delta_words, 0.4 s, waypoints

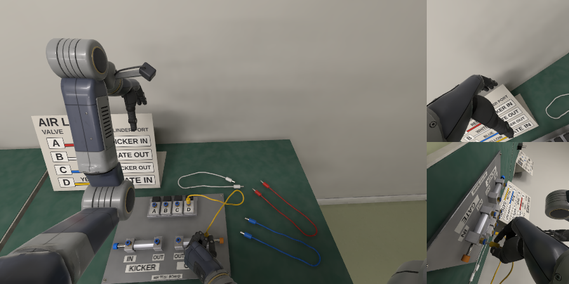R -22 608 173, 20 53 82, -97 -1 24, 2, tips 16 34 125, 16 59 126, 7 44 68, -10 42 60, -21 41 54. L -218 352 438, 0 100 0, 5 0 -100, 96, tips 15 12 123, 21 -106 124, 4 -106 125, -13 -107 122, -28 -104 102. Base. Camera 696, 0 74 68, 100 0 0

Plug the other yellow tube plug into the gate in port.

R down 5 close 2t502505499i501496499m500500500r500500500l500500500 L right 0 tipaway 0 B500500500
